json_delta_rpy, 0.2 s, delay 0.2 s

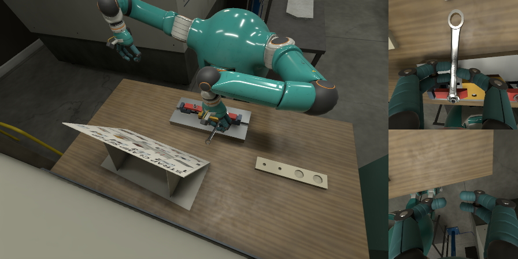R 337 -369 163, 0 0 -100, 0 -100 0, 22, tips 0 -21 129, 12 19 130, -12 19 131. L 448 139 77, 0 15 -99, -3 -99 -15, 7, tips 0 13 130, 12 -11 131, -12 -11 131. Base. Camera 793 299 660, -42 -34 -84, -51 86 -9

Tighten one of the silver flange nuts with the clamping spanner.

{"left": {"position": {"x": 0.2, "y": -1.8, "z": 0.1}, "rotation": {"roll": 0.2, "pitch": -0.1, "yaw": -1.7}, "grip": 0.00}}
